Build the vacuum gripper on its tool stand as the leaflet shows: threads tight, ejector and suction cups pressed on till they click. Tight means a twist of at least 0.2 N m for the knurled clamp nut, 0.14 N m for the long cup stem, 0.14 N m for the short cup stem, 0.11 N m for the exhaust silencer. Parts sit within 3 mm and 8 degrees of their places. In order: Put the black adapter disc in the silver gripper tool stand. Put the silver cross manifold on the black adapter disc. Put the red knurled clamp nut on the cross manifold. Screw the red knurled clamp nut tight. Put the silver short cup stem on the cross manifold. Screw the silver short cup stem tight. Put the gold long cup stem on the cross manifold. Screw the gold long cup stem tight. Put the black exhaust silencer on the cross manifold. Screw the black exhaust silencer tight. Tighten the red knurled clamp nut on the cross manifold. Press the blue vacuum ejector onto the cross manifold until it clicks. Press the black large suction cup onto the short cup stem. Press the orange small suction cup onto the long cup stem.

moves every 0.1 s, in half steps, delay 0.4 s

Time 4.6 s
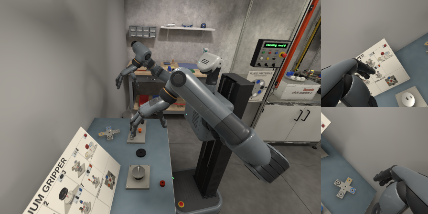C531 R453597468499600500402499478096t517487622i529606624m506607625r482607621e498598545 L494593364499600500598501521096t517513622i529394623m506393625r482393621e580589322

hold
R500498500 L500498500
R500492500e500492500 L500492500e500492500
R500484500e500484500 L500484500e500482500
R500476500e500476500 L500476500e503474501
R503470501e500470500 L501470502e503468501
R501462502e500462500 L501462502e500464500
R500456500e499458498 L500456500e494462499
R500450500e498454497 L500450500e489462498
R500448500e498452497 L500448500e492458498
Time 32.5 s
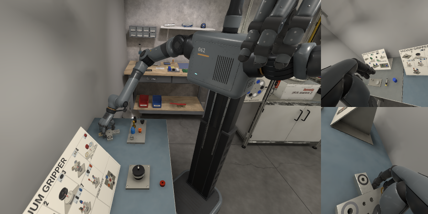C531 R419671443499600500447500415040t517505624i526579625m506544575r487541567e481562505 L545511314500600499574501567096t517513622i529394623m506393625r482393621e640507320

Rt501515500i499486497m500500497r500500497
Rt501521499i498481495
Rm500500497r500500497
Rt502521498i499480495m500500497r500500497
Rm500500497r500500497
Rm500500497r500500497
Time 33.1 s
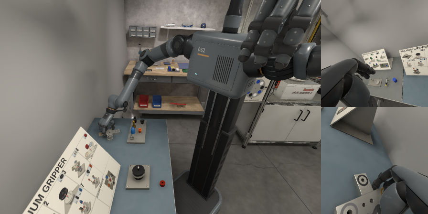C531 R419671443499600500447500415034t516508624i526573625m506544573r487541565e481562505 L545511313500600499574501567096t517513622i529394623m506393625r482393621e640508320

hold
Rm500500497r500500497
hold
R500494500
R505472497500498500500m500500497r500501498
R513446487500494500500
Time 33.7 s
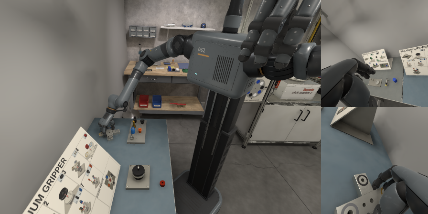C531 R419671443499600500447500415033t516509624i526573625m506544568r487541561e481562505 L545511314500600499574501567096t517513622i529394623m506393625r482393621e640507320

R537432466500484500500
R566434444500474500500t504519498m500501499r500501499
R586450427500466500500
R595466418499462498500
R595478416499460498500
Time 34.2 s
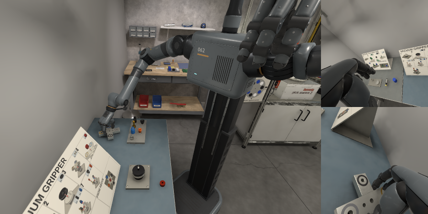C531 R420666442499600500449500414033t515509624i526573625m506544564r487542557e481559508 L545511314500600499574500567096t517513622i529394623m506393625r482393621e640508320

R594482414499458498500
R589482410499458498500
R584480406499458498500
R578478401500456500500
R572478395500454500500
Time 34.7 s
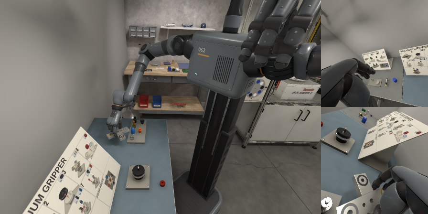C531 R442654423499600500477500403033t516509624i526573625m506545563r486542556e481554510 L545511314500600499574501567096t517513622i529394623m506393625r482393621e640508320

R563480392501454497500
R556480389501454497500
R548480391500454500500
R544486399500458500500
R539494414499464498500
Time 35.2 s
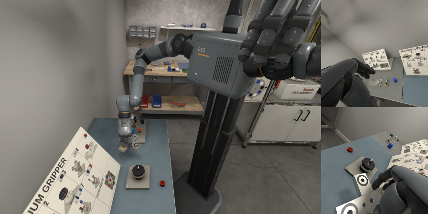C531 R464650398499600500518500402033t516509624i526573625m506545563r486543556e474561498 L545511314500600499574501567096t517513622i529394623m506393625r482393621e640508320

R531504434499472498500
R517512460500484500500
R508514483500494500500
R502508499500498500500
hold
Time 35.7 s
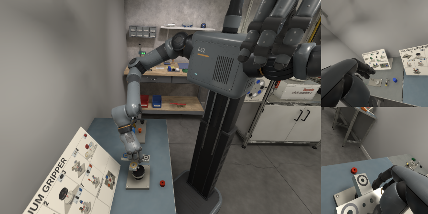C531 R477647370500600501555500416033t516509624i526573625m506545563r486543556e468569471 L545511313500600499574501567096t517513622i529394623m506393625r482393621e640507320

R498498501
hold
R502498499
R503500498
R503502498
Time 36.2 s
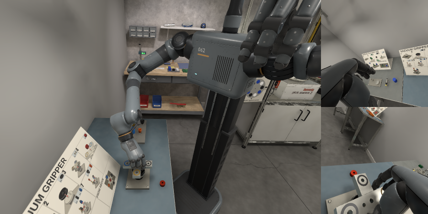C531 R479650365501600501562500421033t516509624i526573625m506545563r486543556e469571464 L545511314500600499574501567096t517513622i529394623m506393625r482393621e640507320

R502506499
R500506500
R500508500
R500508500
R500508500
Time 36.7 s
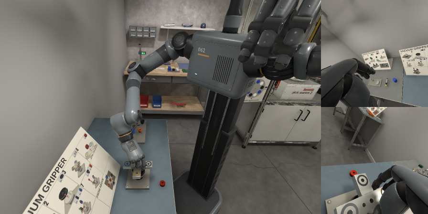C531 R479651364501600501561500421033t516509624i526573625m506545563r486543556e469572464 L545511313500600500574501567096t517513622i529394623m506393625r482393621e640508320

R500508500
R501508502
R500508500
R500508500
R500508500
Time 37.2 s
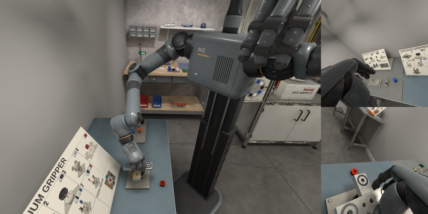C531 R479653364501600501561500421033t516509624i526573625m506545563r486543556e470573463 L545511313500600499574501567096t517513622i529394623m506393625r482393621e640507320

R500508500
R500508500
R501508502
R501508502
hold
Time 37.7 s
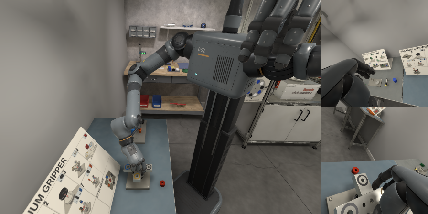C531 R479656364501600501561500421033t516509624i526573625m506545563r486543556e470574462 L545511313500600499574501567096t517513622i529394623m506393625r482393621e640508320

R500498500t504521498
hold
hold
hold
hold
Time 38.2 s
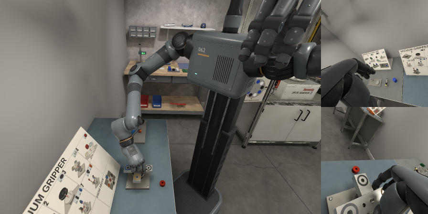C531 R479657364500600500561500421033t516509624i526572625m506545563r486543556e471575462 L545511314500600499574501567096t517513622i529394623m506393625r482393621e640507320

hold
R499500503t503517499i499485497
Rt501506500i499494499
Rt500499500i500501500
hold
